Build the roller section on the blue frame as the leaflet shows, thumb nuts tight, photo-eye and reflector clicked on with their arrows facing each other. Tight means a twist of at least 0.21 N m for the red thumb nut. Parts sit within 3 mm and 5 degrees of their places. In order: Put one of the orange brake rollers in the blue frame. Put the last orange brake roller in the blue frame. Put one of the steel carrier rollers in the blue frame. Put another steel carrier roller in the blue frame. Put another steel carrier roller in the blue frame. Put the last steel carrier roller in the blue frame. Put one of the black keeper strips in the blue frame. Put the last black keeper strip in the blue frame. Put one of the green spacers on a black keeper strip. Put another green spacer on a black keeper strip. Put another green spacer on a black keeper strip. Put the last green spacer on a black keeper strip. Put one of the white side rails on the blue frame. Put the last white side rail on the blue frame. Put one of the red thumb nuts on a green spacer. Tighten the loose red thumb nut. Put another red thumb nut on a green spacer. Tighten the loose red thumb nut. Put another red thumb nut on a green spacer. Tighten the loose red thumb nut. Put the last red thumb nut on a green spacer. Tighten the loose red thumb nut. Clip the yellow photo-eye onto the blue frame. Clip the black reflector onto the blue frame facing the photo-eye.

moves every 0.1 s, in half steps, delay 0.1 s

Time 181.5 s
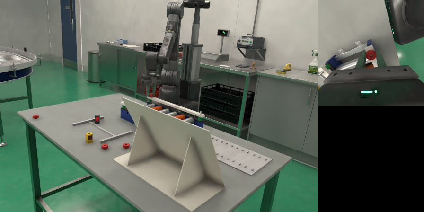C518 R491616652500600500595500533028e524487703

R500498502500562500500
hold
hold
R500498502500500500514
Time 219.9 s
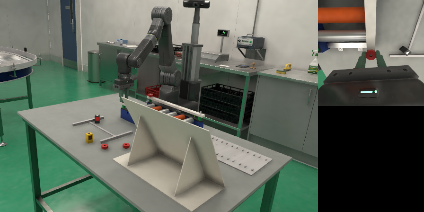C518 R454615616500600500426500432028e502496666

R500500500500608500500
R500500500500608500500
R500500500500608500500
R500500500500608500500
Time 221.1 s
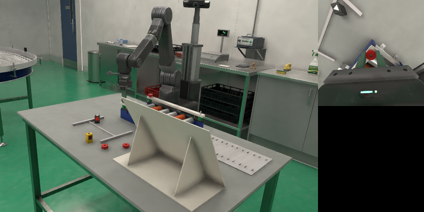C518 R454616616500600500514500599028e502496666

R500498500500608500500
R500498502500606500500
R500498502500606500500
R500498502500608500500
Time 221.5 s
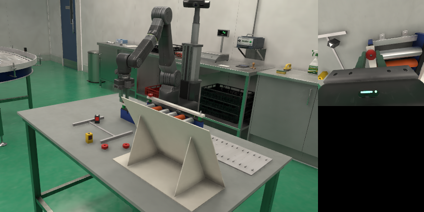C518 R454616616500600500581500558028e502496666

R500498502500608500500
R500498502500600500500
R500498502500562500500
R500498502500522500500
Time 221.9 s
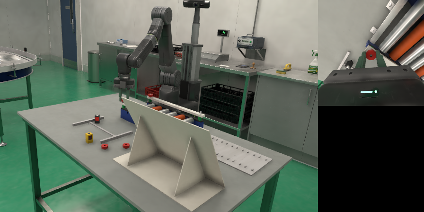C518 R454616616500600500598500483028e502496666

hold
hold
R500498502500500500514
R500498502500500500509
hold
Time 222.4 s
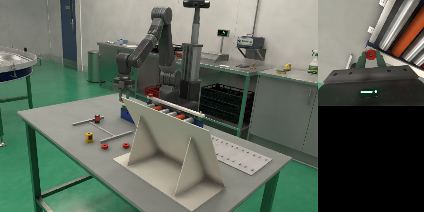C518 R454616616500600500596500473028e502496666

hold
R502500502500492500500
R502500502500454500500
R502498502500410500500
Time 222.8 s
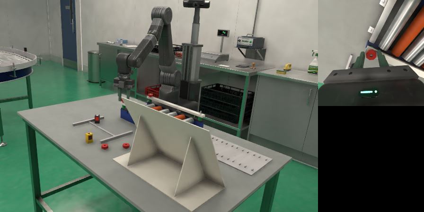C518 R454616616500600500597500475037e502496666

R500498502500390500500
R500498500500388500500
R500500500500388500500
R502500502500386500500
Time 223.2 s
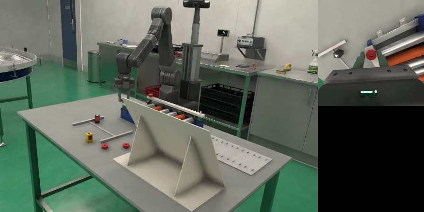C518 R454616616500600500588500548037e502496666

R502498502500386500500
R500498502500388500500
R500498502500388500500
R502500502500388500500
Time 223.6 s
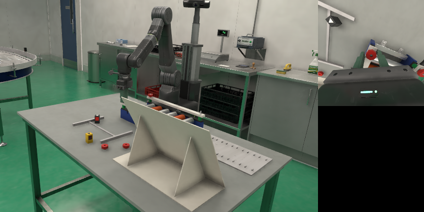C518 R454616616500600500521500598037e502496666

R502500502500388500500
R500498502500386500500
R500498502500386500500
R500498502500388500500
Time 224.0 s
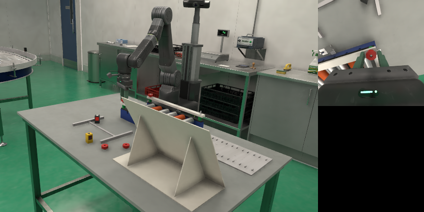C518 R454616616500600500440500580037e502496666

R502500502500388500500
R502500502500388500500
R500498502500388500500
R500498502500386500500
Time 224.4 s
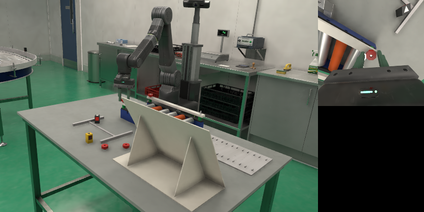C518 R454616616500600500400500507037e502496666

R500498502500386500500
R502500502500388500500
R500500500500388500500
R500498500500394500485
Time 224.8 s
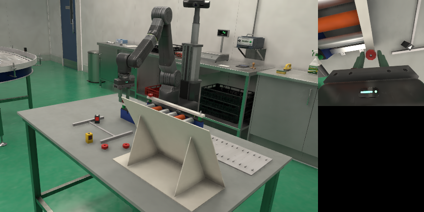C518 R454615616500600500422500437037e502496666

R500498502500434500500
hold
hold
hold
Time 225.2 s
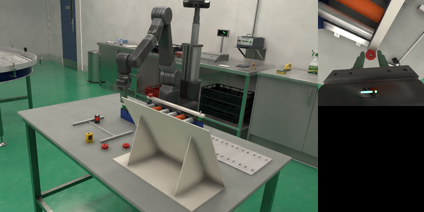C518 R454616616500600500473500404037e502496666

hold
hold
hold
R502498500498506500500
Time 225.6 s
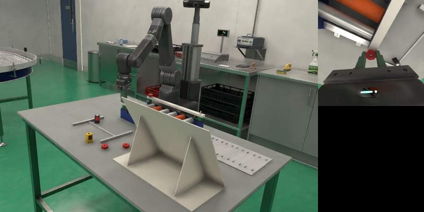C518 R454616616500600500472500404028e502496666

R502498500498546500500
R502498500500590500500
R502498500500610500500
R502498500500614500500
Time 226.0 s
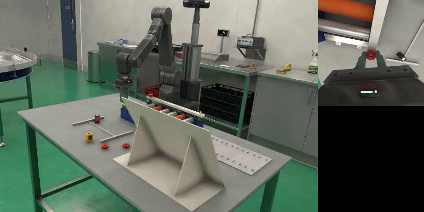C518 R454616616500600500442500419028e502496666

R500498500500614500500
R500498500500614500500
R500498500500614500500
R500498500500614500500
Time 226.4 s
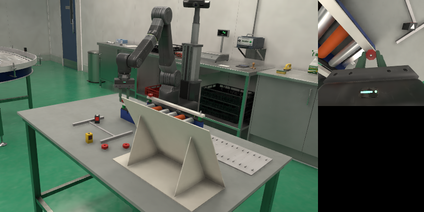C518 R454616616500600500400500491028e502496666

R500498500500614500500
R500498500500614500500
R500498500500614500500
R500498500500614500500
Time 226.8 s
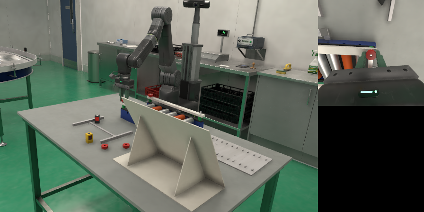C518 R454616616500600500421500561028e502496666

R500498500500614500500
R500498500500614500500
R500498500500612500500
R500498500500612500500
